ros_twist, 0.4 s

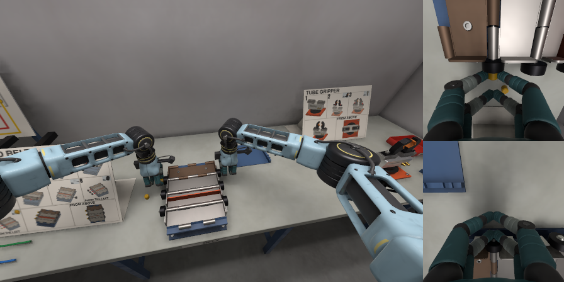R 527 -144 61, 0 0 -100, -100 0 0, 0, tips 19 -5 130, 19 6 131, -19 6 130, -19 -5 131. L 526 147 63, -1 0 -100, -100 0 1, 11, tips 19 12 130, 19 -15 131, -19 -6 128, -19 5 128. Base. Camera 138 -14 590, 74 -12 -66, -16 -99 0

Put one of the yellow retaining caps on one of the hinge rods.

right_twist: {linear: {x: 0.000, y: 0.000, z: 0.000}, angular: {x: 0.00, y: 0.00, z: 0.00}}
right_gripper: {position: 0.000}
right_thumb: {thumb_x: 0.000, thumb_y: 0.000, thumb_z: 0.000}
right_index: {index_x: 0.000, index_y: 0.000, index_z: 0.000}
right_middle: {middle_x: 0.000, middle_y: 0.000, middle_z: 0.000}
right_ring: {ring_x: 0.000, ring_y: 0.000, ring_z: 0.000}
left_twist: {linear: {x: -0.001, y: -0.002, z: -0.001}, angular: {x: 0.00, y: 0.00, z: 0.00}}
left_gripper: {position: 0.000}
left_thumb: {thumb_x: 0.000, thumb_y: 0.000, thumb_z: 0.000}
left_index: {index_x: 0.000, index_y: 0.000, index_z: 0.000}
left_middle: {middle_x: 0.000, middle_y: 0.000, middle_z: 0.000}
left_ring: {ring_x: 0.000, ring_y: 0.000, ring_z: 0.000}
cmd_vel: {linear: {x: 0.000, y: 0.000}, angular: {z: 0.000}}
